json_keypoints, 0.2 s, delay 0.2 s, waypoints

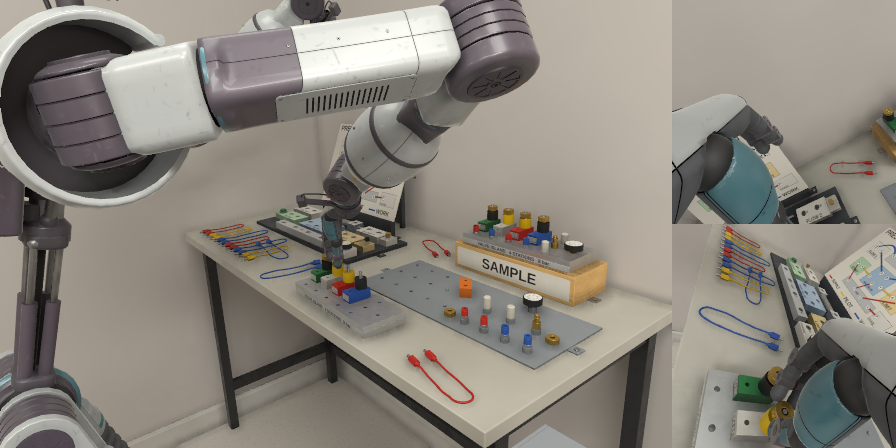R 559 41 948, 3 5 -100, 51 86 6, 19, tips 21 37 153, 33 76 154, 9 77 154. L 752 159 1324, 0 0 -100, -100 0 0, 119, tips 22 14 152, 30 -130 154, 6 -130 154. Camera -126 -869 1372, 58 76 -29, 78 -62 -7
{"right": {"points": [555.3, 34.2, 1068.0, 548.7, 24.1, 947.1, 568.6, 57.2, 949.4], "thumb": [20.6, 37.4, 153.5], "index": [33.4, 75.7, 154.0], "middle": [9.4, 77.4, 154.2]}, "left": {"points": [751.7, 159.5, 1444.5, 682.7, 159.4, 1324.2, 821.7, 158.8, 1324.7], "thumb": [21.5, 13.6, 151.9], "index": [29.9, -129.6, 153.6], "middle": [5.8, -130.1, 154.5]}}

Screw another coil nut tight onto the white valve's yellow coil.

{"right": {"points": [551.4, 38.2, 1068.7, 548.9, 37.1, 948.2, 568.8, 44.6, 949.6], "thumb": [22.5, 47.2, 150.8], "index": [32.5, 72.5, 153.2], "middle": [8.5, 73.8, 152.4]}, "left": {"points": [750.0, 158.6, 1445.5, 682.6, 158.9, 1324.3, 821.6, 158.5, 1326.7]}}
